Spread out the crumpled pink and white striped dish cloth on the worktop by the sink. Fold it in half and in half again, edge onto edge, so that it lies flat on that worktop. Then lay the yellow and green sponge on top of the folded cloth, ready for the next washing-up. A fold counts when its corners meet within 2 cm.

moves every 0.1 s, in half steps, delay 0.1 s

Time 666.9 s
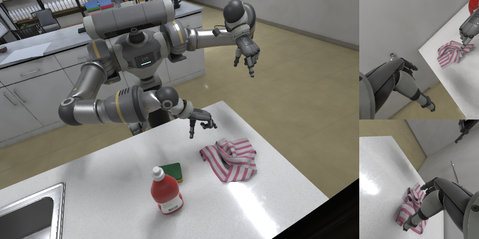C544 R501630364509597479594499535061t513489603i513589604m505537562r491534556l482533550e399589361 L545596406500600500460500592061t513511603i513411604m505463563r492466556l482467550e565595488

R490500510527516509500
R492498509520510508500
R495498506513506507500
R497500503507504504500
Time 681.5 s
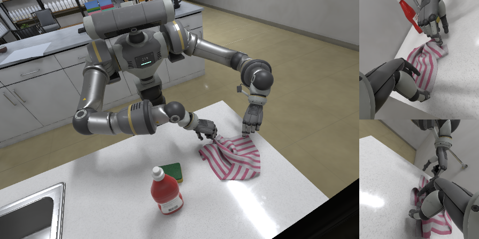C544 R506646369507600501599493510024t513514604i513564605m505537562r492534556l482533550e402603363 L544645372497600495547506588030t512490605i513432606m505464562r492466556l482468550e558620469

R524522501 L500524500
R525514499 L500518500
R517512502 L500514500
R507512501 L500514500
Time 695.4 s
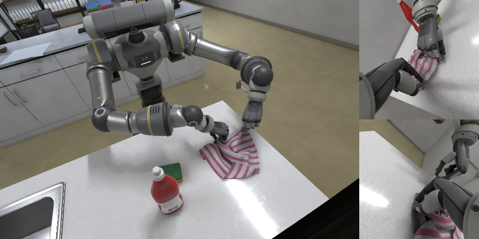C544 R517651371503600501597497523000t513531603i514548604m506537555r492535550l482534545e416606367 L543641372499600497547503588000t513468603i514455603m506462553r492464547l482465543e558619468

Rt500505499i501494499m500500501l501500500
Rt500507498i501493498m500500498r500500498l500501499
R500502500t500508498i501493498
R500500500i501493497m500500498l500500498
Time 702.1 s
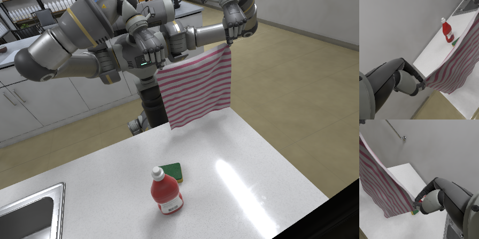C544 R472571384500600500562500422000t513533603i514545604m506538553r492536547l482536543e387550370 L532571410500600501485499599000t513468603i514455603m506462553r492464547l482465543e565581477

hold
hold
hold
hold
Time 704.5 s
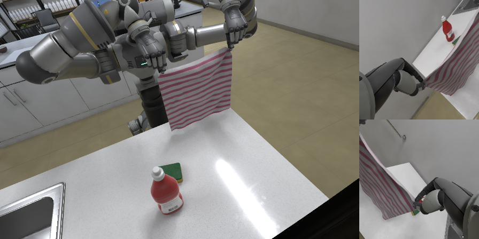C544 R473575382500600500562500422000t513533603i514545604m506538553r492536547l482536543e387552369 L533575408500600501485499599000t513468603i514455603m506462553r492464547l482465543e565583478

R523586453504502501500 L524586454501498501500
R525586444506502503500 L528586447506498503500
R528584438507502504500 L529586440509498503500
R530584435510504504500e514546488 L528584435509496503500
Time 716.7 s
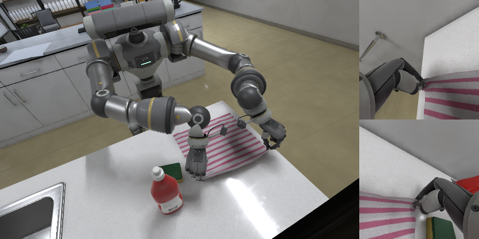C544 R497643325500600498482498402000t513533603i514545604m505538553r492536547l482535543e424589367 L559643349501600499418502557000t514467603i514455604m505462553r492464547l482465543e551610442

hold
hold
hold
R497496503499496499500 L499496501499504499500
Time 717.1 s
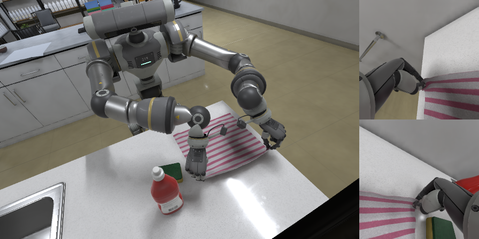C544 R497643325500600498482498402000t513533603i514545604m505538553r492536547l482535543e424589367 L559643349501600499418502557000t514467603i514455604m505462553r492464547l482465543e551610442

R496492507496488499500 L496492507497510497500
R493484513493478499500 L495484514494520497500
R492478517491472497500 L494478519493528496500
R491474522490468496500 L491476522490532493500
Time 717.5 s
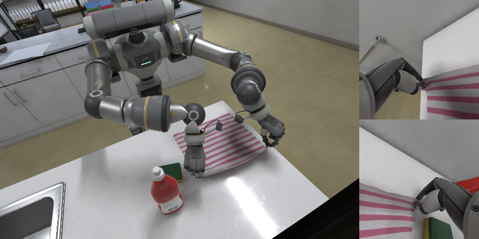C544 R496640327501600495493495400000t513533603i514545604m505538553r492536547l482535543e419588366 L558640351503600496424505565000t514467603i514455604m505462553r492464547l482465543e553609445

R488474524489466498500 L488476524490534493500
R485474530489466498500e447476489 L488474530490534493500
R484472537487464499500 L484472537491534492500
R479472546486466500500 L479472546493534490500
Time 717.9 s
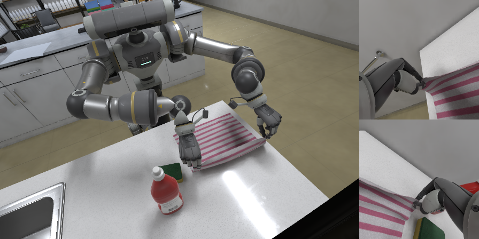C544 R493634332505599486519486403000t513533603i514545604m505538553r492536547l482535543e408584363 L556634357507599487444514581000t514467603i514455604m505462553r492464547l482465543e558608457

R476472552486466500500 L476472552491534489500
R475472553487466502500 L476472555491532489500
R475474553487466502500e452476499 L476474555491532489500
R474484557484466502500e456480500 L474484557491534489500
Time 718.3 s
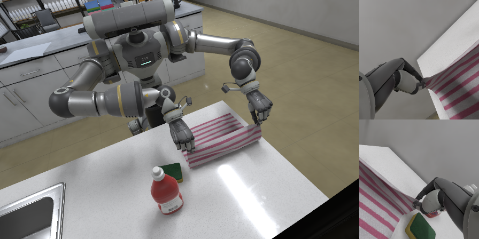C544 R488628344509597478543476413000t514533603i514545604m505538553r492536547l482535543e397580362 L551628368511597478467524591000t514467603i514455604m505462553r492464547l482465543e563605472

R472498562483466503500e459492500 L472498562493534488500
R470516567485468505500e463504501 L472514567493532488500
R467530570485468505500e469514501 L468530572494530486500
R466542575486468506500e476522499 L467542576494530486500
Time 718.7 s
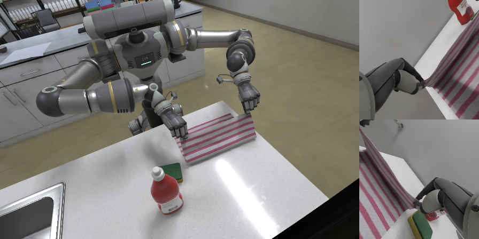C544 R483628355513594470562468428000t514533603i514545604m505538553r492536547l482535543e388578362 L545628380513594470491531595000t514467603i514455604m505462553r492464547l482465543e564600490

R466552575486470506500e484528499 L467552573494530486500
R468556569486474506500e493534499 L470556570494526486500
R472556565487478505500e501538499 L471556566497522489500
R478550553492486503500e506538500 L476550555498514493500
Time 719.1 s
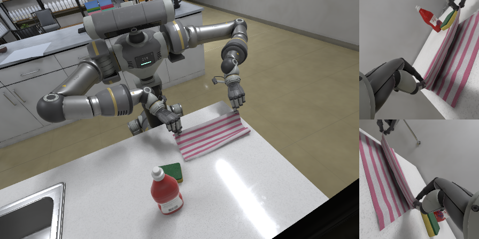C544 R476638371516591462578464448000t514533603i514545604m505538553r492536547l482535543e384584362 L539638396517591462515536592000t514467603i514455604m505462553r492464547l482465543e562593507

R481542540497492503500e508534500 L483542539498508496500
R488530527e507524498 L490530526
R493518516 L493518516
R497506506
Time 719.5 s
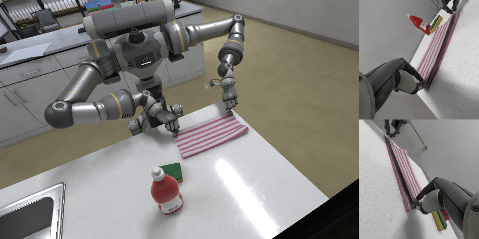C544 R472648381518590460582464455000t514533603i514545604m505538553r492536547l482535543e385591361 L534648406517590460523536590000t514467603i514455604m505462553r492464547l482465543e560589513

L499502501
hold
hold
hold
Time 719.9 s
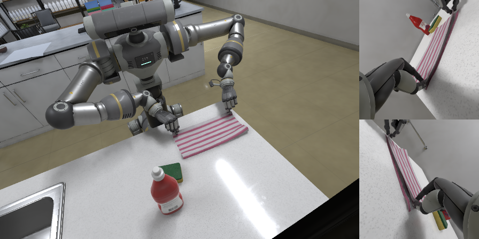C544 R472648382517590460582464455000t514533603i514545604m505538553r492536547l482535543e386592362 L534648406517590460523536590000t514467603i514455604m505462553r492464547l482465543e560589513

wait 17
Ll499500500
Rt500503498i501496498m500500501r500500501l500500501 Lt499496498i500504498m500501501r500500501l500500501
Rt499493501i499507501m500498503r500498503l500499503 Lt499506500i499493500m500502505r500501503l501501503
Rt499485501i498516501m500499507r500499505l501498506 Lt499516501i499484501m500501508r500502507l501502506
Rt499484501i498517501m500499505r500499507l500499504 Lt499517501i499483501m500500504r500501504l500501504
Lt499512501m500500502
Rm500500502l500500501 Lm500500502r500500502l500500501
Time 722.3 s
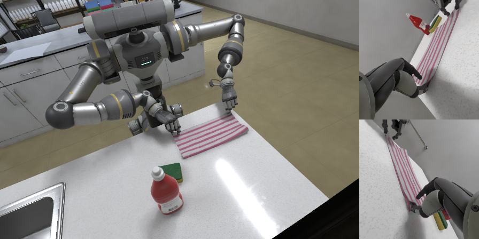C544 R472648382517590460582464455013t513521604i513558605m505536559r492534552l482533547e386592362 L534648406517590460523536590014t513479604i513442605m505463559r492466553l482467548e560589513

Rm500500503l500500501 Li500499500m500500503r500501502l501501502
Rl500500501 Lr500500502
R500500500504500501500l500500501 L501500501504500501500l500500501
R500502500509500503500 L503500500510500504500r500500501
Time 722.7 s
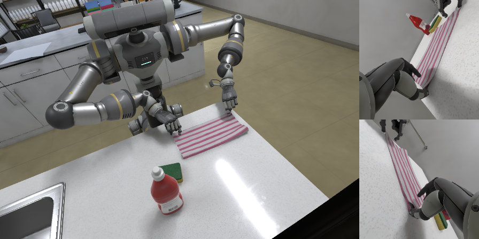C544 R472648382517590460582464455021t512516604i512563605m505536561r492534555l482533549e386592361 L534648406517590460523536590021t512484604i513437605m505463562r492466555l482468549e560589513

R500502497517500508500 L503502497517500508500
R498502496526500513500l501500501 L501502499524500512500
R498500496530500515500e487466502 L501502499532500513500
R499500499533500514500 L501500499534500516500
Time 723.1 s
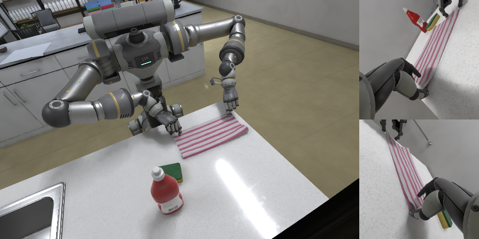C544 R471649382512595472584475451021t512516604i512563605m505536562r492534555l482533549e383589362 L535649406512595471521526594022t512484604i513437605m505463562r492466555l482467550e561590511

R499502499532500513500 L501502501532500516500
R493502502527500512500 L502502507529500513500
R485500508520500508500 L503502520520500508500
R475500515511500505500e480488503 L505500530510500504500
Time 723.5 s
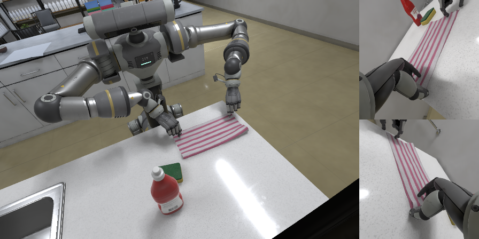C544 R470650382503600492585493448021t512516604i512563605m505536562r492534555l482533550e381583362 L535649407503600492519507598022t512484604i513437605m505463562r492466555l482467550e562594506

R467500521e476492505 L505500538506500503500
R464498521e473498505 L507498539
R469488515 L507488531
R480476509500498500500t500498500i500502500 L503474520499502501500t500501500i500499500
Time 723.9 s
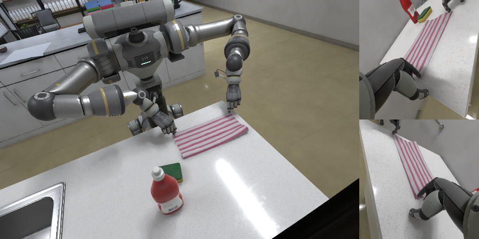C544 R465649386500600500585500448021t512516604i512563605m505536562r492534555l482533550e376582363 L536649414500600500520500598022t512484604i513437605m505463562r492466555l482467550e561588512

R504464496497494494500t500497500i500503500 L500462489493508502500t500503500i500497500
R526460481495490490500 L492458456489514503500
R543466466494486489500 L485464428487520505500
R548474460493482488500 L480468413486524503500
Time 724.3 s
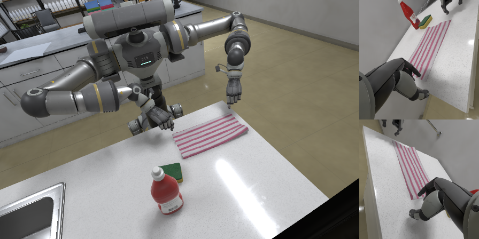C544 R464642386504600498587495451025t512514604i512565605m505536562r492534555l482533550e372578364 L536642413498600496525505597025t512486604i513435605m505463562r492466555l482467550e560587512

R537482469497478492500e504484501 L469476410490528502500e520556409
R521490484499474499500e503476503 L455484414499532499500
R508498494499470504500e502474504 L446492420503534497500
R500504500502468507500e502472504 L441498423505534494500
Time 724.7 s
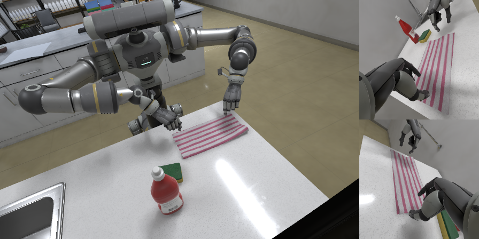C544 R472638379510599496594489466025t512513604i512566605m505536562r492534555l482533550e373575364 L528636394495599490545511589026t512487604i513434605m505463562r492466555l482467550e564599493

R496504502503468508500 L440498424507536493500
R494506500503468508500 L438498423507536496500
R496504502502468507500 L438498426507534496500
R499502504500468506500 L434500430507534493500
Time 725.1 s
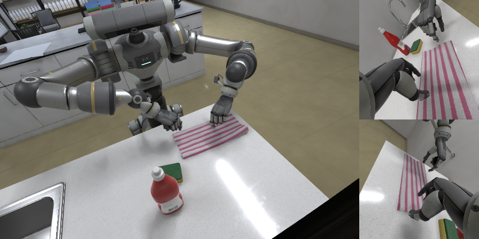C544 R471639379504600499599496490025t512513604i512566605m505536562r492534555l482533550e374568365 L515636377497600496567505574026t512487604i513434605m505463562r492466555l482467550e561608466

R503502503501468501500 L423506439505534494500
R506502503501470496500e503502500 L413512449504532496500e452502405
R507502504501472490500 L409514456503530494500e451498415
R507500504502474489500 L411514463503528494500
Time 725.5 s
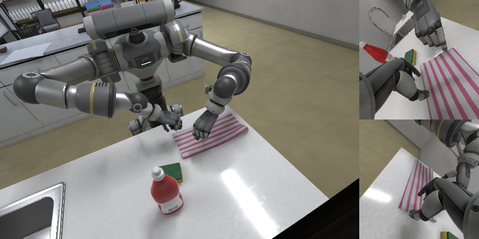C544 R472640380504600501599496514025t512513604i512566605m505536562r492534555l482533550e376566366 L498637364501600501584498554026t512487604i513434605m505463562r492466555l482467550e551610443

R504502504503480491500 L430514473503522494500
R504500501500486494500 L453510480501514496500
L477504492
R501500501501498499500 L493500499500502500500
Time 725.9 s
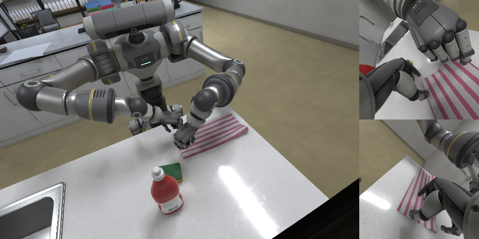C544 R473640381510599503596490527025t512513604i512566605m505536562r492534555l482533550e374572365 L484640358505600503592494540026t512487604i513434605m505463562r492466555l482467550e541610429

hold
hold
R497510500499496501500 L501510499497500503500
R494522500497494506500 L501520499
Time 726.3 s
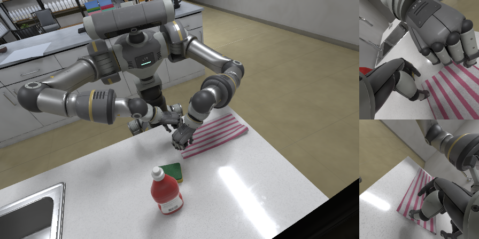C544 R473640381511599504595489529025t512513604i512566605m505536562r492534555l482533550e374573364 L482640358506600503592494538026t512487604i513434605m505463562r492466555l482467550e541610428

R496534499497494506500e514510497 L501532499499498504500
R499538499499494504500e515514495 L500538497
R500536500500496503500e513516495 L500536500
R499530499 L499530501
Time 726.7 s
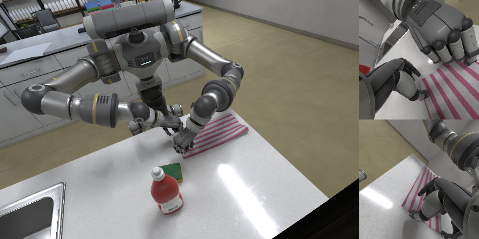C544 R473646381507600503594493534025t512513604i512566605m505536562r492534555l482533550e376576364 L482646357503600502592497539026t512487604i513434605m505463562r492466555l482467550e541614430

R500522500 L500520500
R501514501t500502500i500498500 L500514500t501497500i500501500
Rt500503500i500497500 L501508501i500502500
R504508501501500499500t501509499i501493499m500500499r500500499l500500499 L506506503t500492499i500506500m500500499r500500499l500500499
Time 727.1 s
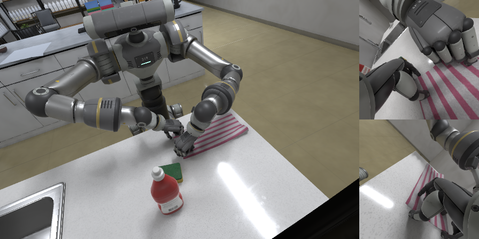C544 R473650381507600503594493535026t512512604i512566605m505536562r492534555l482533550e378578363 L482651357503600501592497539026t512487604i513435605m505463562r492466555l482467550e540616431

Rt501514499i501489499m500500497r500500497l500500498 L509506503t501489498i501511499m500500497r500500497l501500498
R506508503501500496500t501511499i501494499 L509506503t501488498i502513498
R509508503t501514499i501492499m500500497l501500498 L509506503503500497500t501491498i502512498m500500497l501500498
R507508504501500496500t501512498i501493498m500500497r500500498l501500498 L509506503t500493499i501509499m500500497r500500498l500500498
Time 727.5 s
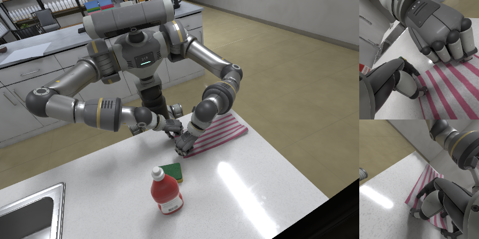C544 R473651381508600503594492534015t513519604i513556604m505536559r492534553l482533548e378578363 L483651358503600501592497539011t513476603i513442604m505463560r492466553l483467548e541616432

R507508504503500494500r500500498 L509504503t500495499i500506499r500500498
R506506503t500508498i500495499m500500497r500500498l500500498 L509504503500500497500t500495499i500505499m500500497r500500498l500500498
R507504501501500496500t500505500r500500498l500500498 L509504503t500495499i500505499r500500498
R507504501501500496500t500504500i500497500m500500498r500500498 L509502503503500497500i500505499m500500498r499500498l500499498
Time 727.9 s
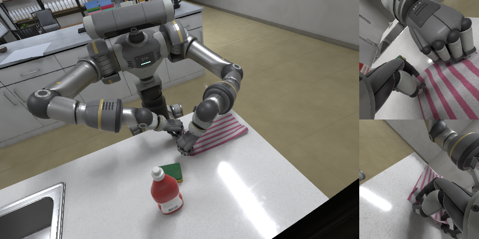C544 R475651382510599504593489534000t513530602i514549603m505536556r492534551l483533546e378580363 L484651358504600502592496539000t514469602i514450603m505463556r492466551l482467546e541616432

R506502503t500504500i500497500m500501498r500500498l500500498 L509502503m500500498r499500498
R506502503t501504499i501495499r500501498 L506502503t500496499i500505499r500499498
Rt501504499l500501499 Lt500496499i501504499m500499498l500499499
Rt501504499i501496499m500501499 L503502500r500499499
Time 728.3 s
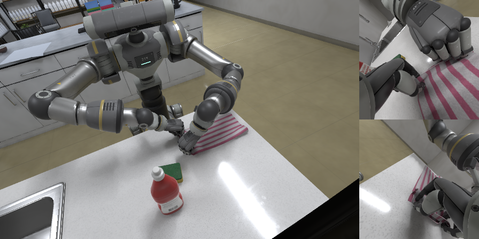C544 R476651382512599504593487534000t513533602i514546603m506537553r492534548l482533544e379580363 L485651359505600503592494538000t513468602i514452603m506463554r492466549l482466544e542616432

Ri500496499r499501499 Lt501495499i501504499r500499499
Rl500501499 L500502500l500499499
Rt500505499i500495499 Li500505499r500499499
Rt501505499r500501499 Lt500495499
Ri501495498
Rt501506498i501494498r500501500 Lt501494498i501506498
hold
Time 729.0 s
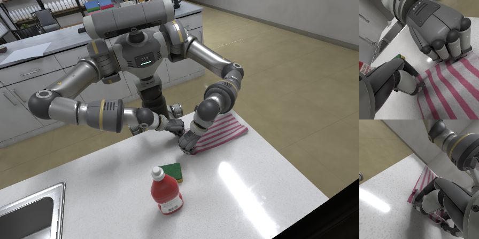C544 R476651382512599504593487534000t513533603i514546604m506538552r491536547l482535542e379580363 L486651359505600503592494539000t513466603i514453604m506462552r492464547l482465542e542615432

hold
R497504497500500503500 L499504499
R491504495499500504500 L497504497
R487504493497500506500 L494504497
R484506493497500509500 L493504496
R486506492497500509500 L493504496
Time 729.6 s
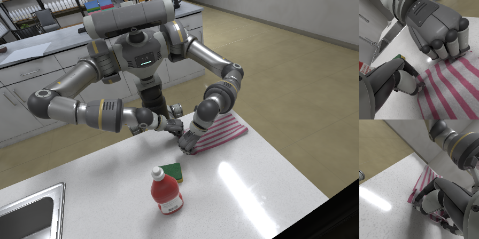C544 R475651381510599503593490534000t513533603i514546604m506538552r491536547l482535542e378580363 L485651359505600503592494539000t513467603i514453603m506462552r492464547l482465542e541616432

R487506493 L494504497
R491506495499500504500t500502499i500498499m500500502r500500501l500500501
Rt500494501i499506501m500499506r500499503l501499503
Rt500488502i499511502m500499508r500497506l501498506
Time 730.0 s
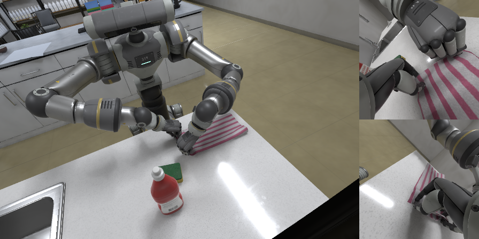C544 R472651380506600502594494535000t513533603i514546604m506538553r491536547l482535543e377578363 L484651358505600503592494539000t513467603i514454603m506462552r492464547l482465542e541616431

Rt500488502i499512502m500499507r500498506l500499504
Rt500489502i499513502
Rt500490501i499511501l500500501
Rt500490501m500500501r500500502l500500501
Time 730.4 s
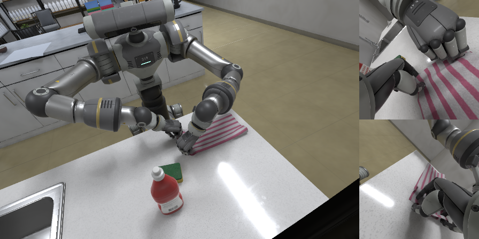C544 R472651380505600502594494535007t513526604i513555605m506536561r491534554l482534548e377578363 L484651358505600503592494539000t513467603i514454603m506462552r492464547l482465542e541616431

Rt500490501i499507501l500500501
R499502499t499486501i499508500l500500501
R500496500t499482501i499511500e503490500
R500490500t500484500i500510500e501486501
